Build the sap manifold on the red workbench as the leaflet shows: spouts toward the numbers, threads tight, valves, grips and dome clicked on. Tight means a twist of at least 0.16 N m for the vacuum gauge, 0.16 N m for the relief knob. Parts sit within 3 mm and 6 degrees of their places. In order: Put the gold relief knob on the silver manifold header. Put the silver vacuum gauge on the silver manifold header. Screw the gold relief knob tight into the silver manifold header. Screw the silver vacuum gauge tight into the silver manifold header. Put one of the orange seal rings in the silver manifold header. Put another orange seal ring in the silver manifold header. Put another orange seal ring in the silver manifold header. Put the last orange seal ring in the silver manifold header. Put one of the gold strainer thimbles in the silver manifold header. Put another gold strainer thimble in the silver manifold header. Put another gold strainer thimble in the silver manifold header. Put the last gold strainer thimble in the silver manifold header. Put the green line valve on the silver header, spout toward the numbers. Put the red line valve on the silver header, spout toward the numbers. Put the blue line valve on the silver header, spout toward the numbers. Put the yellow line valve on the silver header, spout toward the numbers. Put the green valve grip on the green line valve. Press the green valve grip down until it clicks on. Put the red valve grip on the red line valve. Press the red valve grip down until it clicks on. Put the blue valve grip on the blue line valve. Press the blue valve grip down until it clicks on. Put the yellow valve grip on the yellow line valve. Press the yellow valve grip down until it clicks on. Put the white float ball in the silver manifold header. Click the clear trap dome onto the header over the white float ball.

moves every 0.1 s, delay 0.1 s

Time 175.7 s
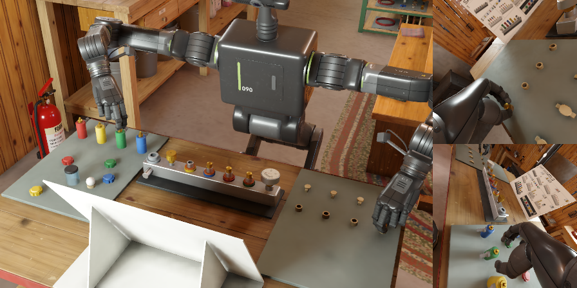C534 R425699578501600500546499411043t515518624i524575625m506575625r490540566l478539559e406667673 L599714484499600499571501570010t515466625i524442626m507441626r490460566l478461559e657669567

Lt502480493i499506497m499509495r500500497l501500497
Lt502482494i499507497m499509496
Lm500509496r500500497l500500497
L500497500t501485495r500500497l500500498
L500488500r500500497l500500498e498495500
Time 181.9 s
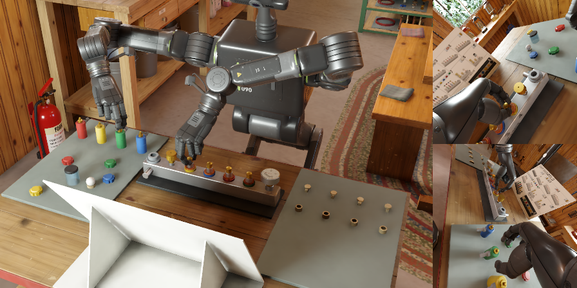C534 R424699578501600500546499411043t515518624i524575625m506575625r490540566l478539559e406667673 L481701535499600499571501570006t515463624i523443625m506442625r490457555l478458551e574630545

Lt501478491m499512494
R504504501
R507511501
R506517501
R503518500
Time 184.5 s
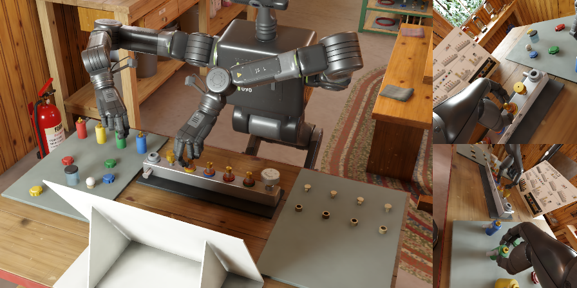C534 R426708578501600500546499411021t516528624i523564625m506564625r490540560l479540554e406669675 L481701535500600499571501570029t515475624i523432625m506431625r490459564l478460557e574630545

Rr500501497l500501498 L502490501
R501497501 L504481500r500501501l501500501
R502489501 L516473497e517489505
R503478500r499501499l500501498 L530472493e532488504
R508465496 L545477490l500501501e546493501
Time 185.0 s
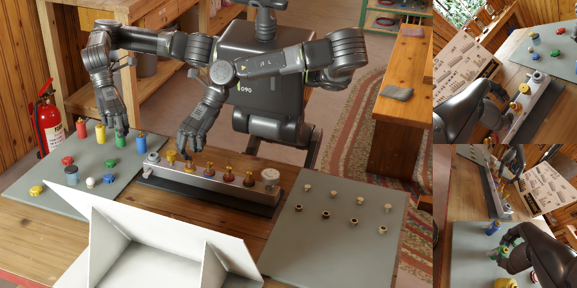C534 R426705578501600499546499411021t516528624i523564625m506564625r490541557l478541552e406669674 L486693534500600499571501570029t515475624i523432625m506431625r490460566l479460559e581627546

R516455491 L554485488e553499500
R527455483r500501499 L558490488e557504501
R536460477 L558491487e557507504
R544471472 L558491487e557511507
R548479470 L558492487e556514510
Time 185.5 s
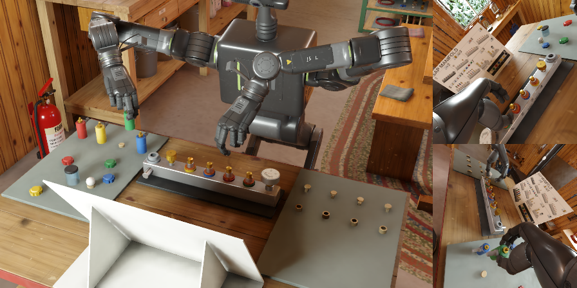C534 R437687570501600500546499411021t516528624i523564625m506564625r490543556l478542550e406659665 L511687528499600499571501570029t515475624i523432625m506431625r490460566l478461560e604628547

R551486469499500500500 L557491488
R551490469e510472461 L556491488
R551495470499500499500e514472459 L556491487
R550497469e517474458 L557492487
R551499469499500499500e520476456 L557491487
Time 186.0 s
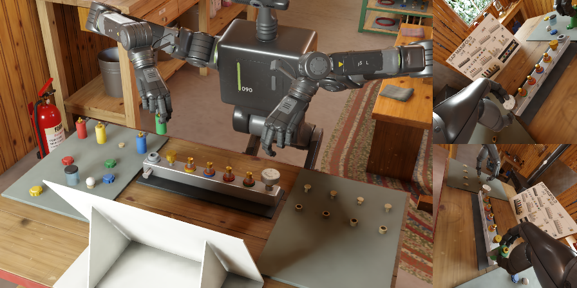C534 R465682553502600499546498411021t516528624i523564625m506564625r490543556l478542550e412642640 L542683521499600499571501570029t515475624i523432625m506431625r490460566l478461560e636640555

R551501468e523479455 L557492488e539535518
R550500469t500522492e527480456 L556491488
R549501469e530483456 L555492488
R549500469498500499500e533486457 L550491489
R550500469e535489458 L542493492
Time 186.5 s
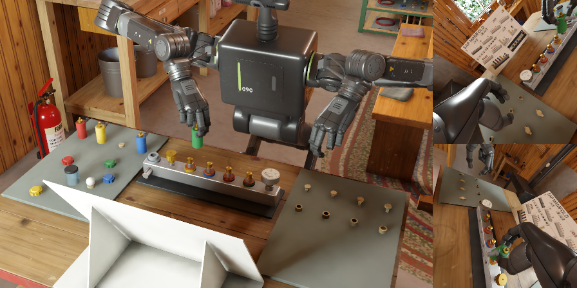C534 R490682536502600499546498411021t515528624i523563625m506564625r490543556l478542550e426632618 L570679515499600499571501570029t515475624i523432625m506431625r490460566l478461560e653656565

R549501469e538492459 L530498495
R549500469e541493461 L519502496
R544501472e539497466 L509506498
R538500476e535499472 L503505500
R527503484 L499504502
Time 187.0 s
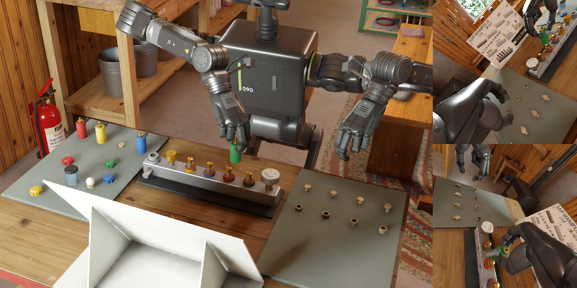C534 R512683522503600498546497411021t515528624i523563625m506564625r490543556l478542550e442630602 L579681512499600499571501570029t515475624i523432625m506431625r490460566l478461560e657661569

R517506491 L498502503
R507507497499501499500
R501506499
R499504501
R499503501
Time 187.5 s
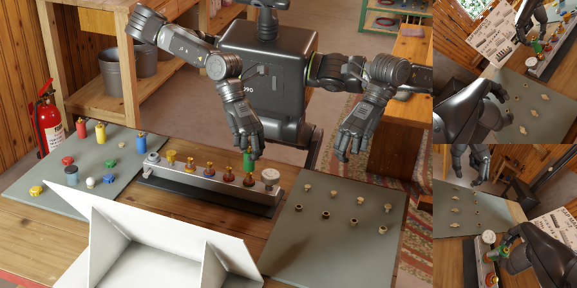C534 R518687518503600497545496411021t515528624i523563625m506564625r490543556l478542550e449631596 L579682513499600499571501570029t515475624i523432625m506431625r490460566l478461560e657661569

hold
R499500501
hold
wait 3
R498499502 L498499502
hold
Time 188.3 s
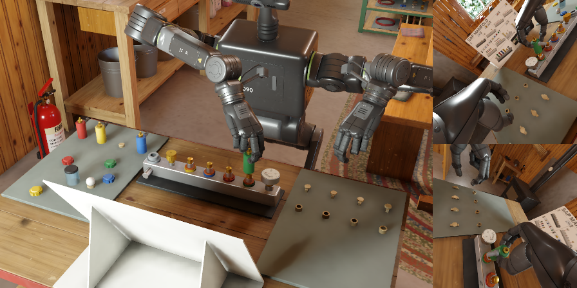C534 R518687518503600497545496411021t515528624i523563625m506564625r490543556l478542550e449631596 L579682513499600499571501570029t515475624i523432625m506431625r490460566l478461560e657661569

hold
R499498502 L499498501
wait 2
R500499502500499500500
R501501502500496500500
R502503502499495500500
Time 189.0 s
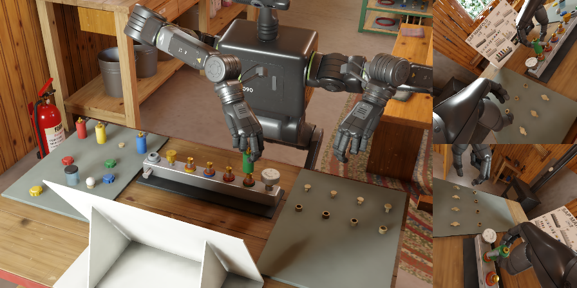C534 R518688519503600497547496412021t515528624i523563625m506564625r490543556l478542550e448632596 L579682513499600499571501570029t515475624i523432625m506431625r490460566l478461560e657661569

R501505502499496500500
R500505502
R499505501
R500505501
R500505501
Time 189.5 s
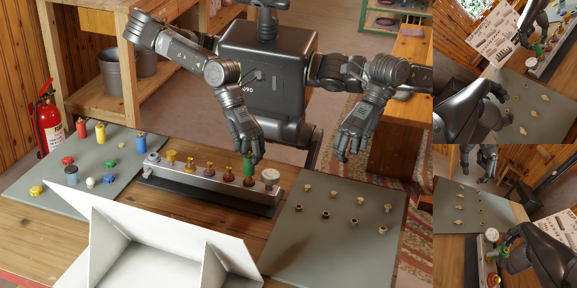C534 R518690519503600497550496413021t515528624i523563625m506564625r490543556l478542550e447634595 L579682513499600499571501570029t515475624i523432625m506431625r490460566l478461560e657661569

R500505501
R499505501
R499505502
R499505502
R500504502e502500499
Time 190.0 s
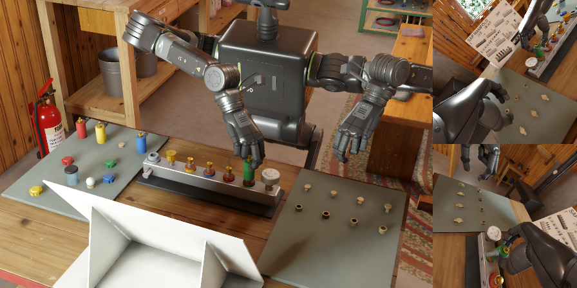C534 R518694519503600497550496413021t515528624i523563625m506564625r490543556l478542550e447635595 L579682513499600499571501570029t515475624i523432625m506431625r490460566l478461560e657661569

R500503501e503499499
R500502501e502498500
R499502501
R499502502 L499499502
R499503501
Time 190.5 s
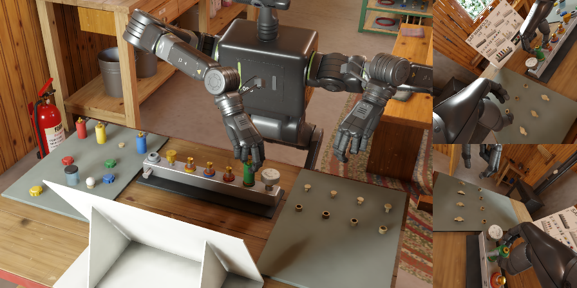C534 R518696519503600497550495413021t515528624i523563625m506564625r490543556l478542550e448634594 L579682513499600499571501570029t515475624i523432625m506431625r490460566l478461560e657661569

R499503501
R499503501
R499499501
R499498501
hold
hold
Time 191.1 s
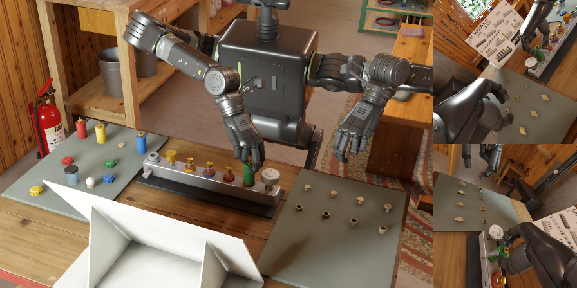C534 R519696519503600497550496413021t515528623i523563625m506564625r490543556l478542550e448635594 L579682513499600499571501570029t515475624i523432625m506431625r490460566l478461560e657661569

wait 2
Rt500511497i500494498m500494497
Rt499500500i500499500m500499500
Rt500499500i500501500m500501500
Rt500499500i499502500m500501500
Rt500499500i499502500m500502500
Rt500498500i500503500m500503500
R500499502t500492500i500509500m500509500r500500503l500499503
Rr500499503
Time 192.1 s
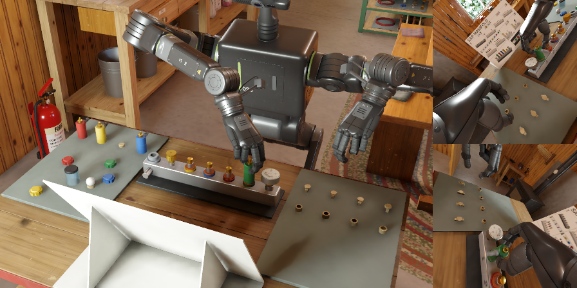C534 R518696519503600497550496413029t515524624i523568625m506568626r490543556l478542551e448635594 L578682513499600499571501570029t515475624i523432625m506431625r490460566l478461560e657661569

Rt500495501i500506500r500498507l501498506
Rr500499504l501499503
hold
Rr500500502l500500502
hold
Rr500500502
R499493501r500500502l500500502
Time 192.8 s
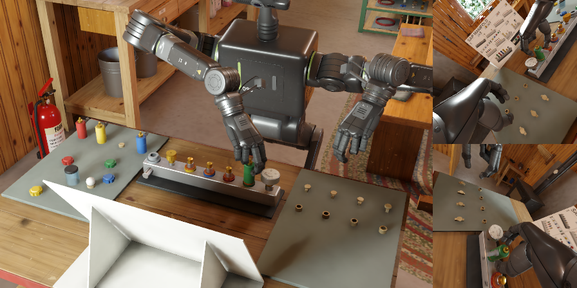C534 R519696519503600497550496413043t515518625i523575625m506575626r490541564l478540558e448635594 L578682513499600499571501570029t515475624i523432625m506431625r490460566l478461560e657661569

R499484501
R494471504
R487460508r500499501
R475462515e483489520
R462476523501501500500e473493527
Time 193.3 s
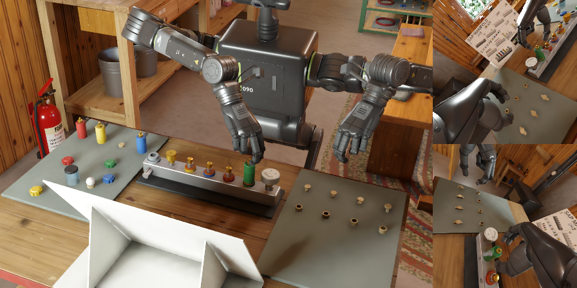C534 R516686520503600497550496413043t515518625i523575625m506575626r490541566l478540559e446632597 L579682513499600499571501570029t515475624i523432625m506431625r490460566l478461560e657661569

R453493529l501499500e464500533
R448502531e460508535
R448505531e461511537
R449505531501500501500e464513538
R450506531e467515539
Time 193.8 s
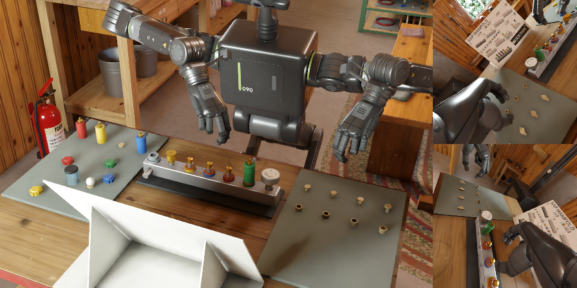C534 R494681533503600497549496413043t515518625i523575625m506575626r490540566l479539559e428633614 L578682513499600499571501570029t515475624i523432625m506431625r490460566l478461560e657661569

R450505530e470518539
R449505530e472520542
R449506531501501500500e475522543
R449506531e479522543
R449507530501501501500e482524542
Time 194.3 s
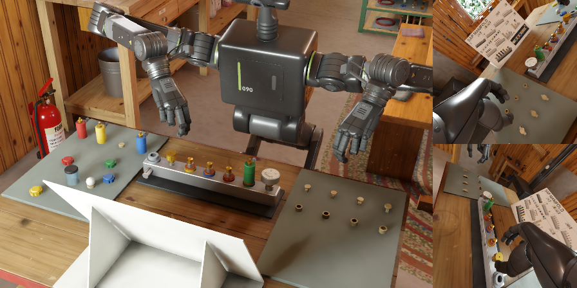C534 R466685549503600498548497412043t515518625i523575625m506575626r490540566l479539559e411645639 L578682513499600499571501570029t515475624i523432625m506431625r490460566l478461560e657661569

R450507530e486524540
R449506530e489524540
R450505529e492523540
R449506529e495523536
R449506530501501501500e497523534
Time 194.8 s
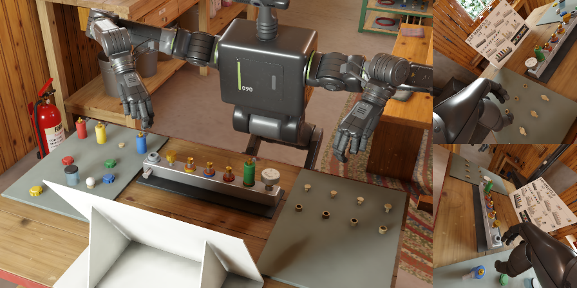C534 R443688562502600498548497412043t515518625i523575625m506575626r490540566l479539559e406654656 L578682513499600499571501570029t515475624i523432625m506431625r490460566l478461560e657661569

R449505530e499522531
R449505530e501519528
R450506529e502517525
R450506530
R450506530501501501500
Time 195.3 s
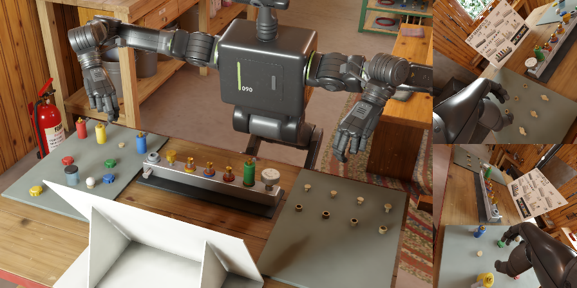C534 R415692578502600499547498412043t515518625i523575625m506575626r490540566l479539559e406667673 L578682513499600499571501570029t515475624i523432625m506431625r490460566l478461560e657661569

R452505528
R457504525
R468506519
R479508513
R490508506
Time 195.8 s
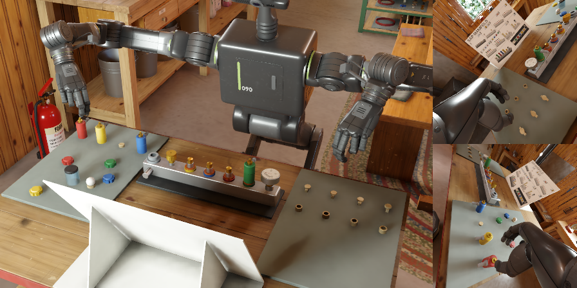C534 R395695590501600499546499411043t515518625i523575625m506575626r490540566l479539559e407671678 L578682513500600499571501570029t515475624i523432625m506431625r490460566l478461560e657661569

R496507502
R500505500
R501503500
R501501500
hold
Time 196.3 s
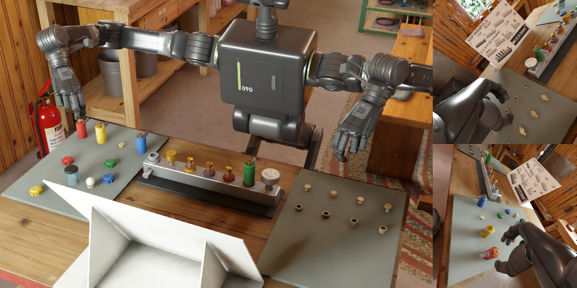C534 R392698591501600499546499411043t515518625i523575625m506575626r490540566l479539559e407671679 L578682513500600499571501570029t515475624i523432625m506431625r490460566l478461560e657661569

hold
hold
hold
R501499500
R502499499
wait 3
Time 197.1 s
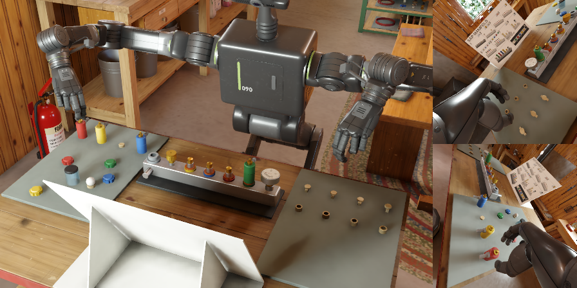C534 R393699591501600499546499411043t515518625i523575625m506575626r490540566l479539559e407671679 L578682513500600499571501570029t515475624i523432625m506431625r490460566l478461560e657661569

R503507500
R505514500
R504520501
R501519500500501500500
R500516500
R500511500
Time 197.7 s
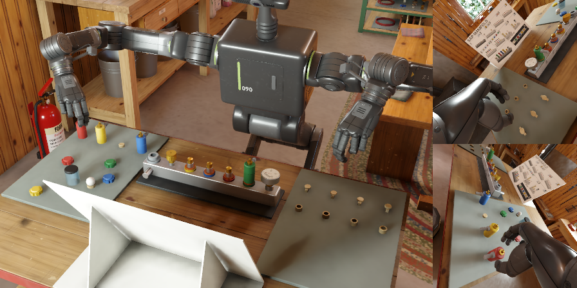C534 R394706591501600500546499411043t515518625i523575625m506575626r490540566l479539559e408673681 L578682513500600499571501570029t515475624i523432625m506431625r490460566l478461560e657661569

R501506500
hold
hold
hold
Rt500507500i500494500m500493500
Rt500512500i500489500m500488500
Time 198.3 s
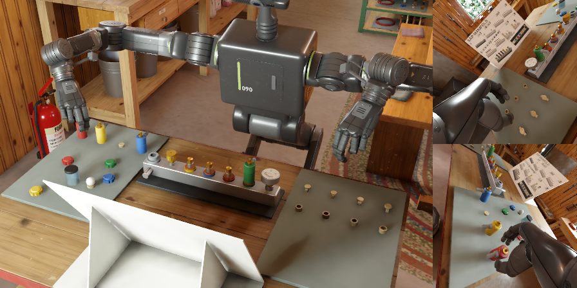C534 R394709591501600500545499411042t515518625i523575625m506575626r490540566l479539559e408674681 L578682513500600499571501570029t515475624i523432625m506431625r490460566l478461560e657661569

Rt500512500i500488500m500488500
Rt500507498i500497499m500496498
Rt501514496i500496498m500495497r500500498l500501498
Rt502523492i499492497m500491495r500500497l501500497
Rt502522492i499489497m499489495r500500497l501500497
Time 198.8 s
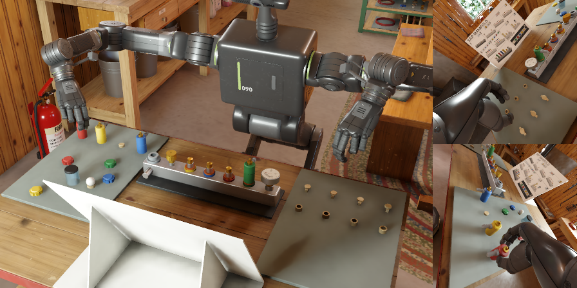C534 R394709591501600500545499411023t515529624i524566625m506566625r490540565l479539558e408674681 L578682513500600499571501570029t515475624i523432625m506431625r490460566l478461560e657661569

Rt502522493i498488497m499488496r500500497l501500497
Rr500500497
Rm500488496r500500497l500500498
Rr500500497l500500498
hold
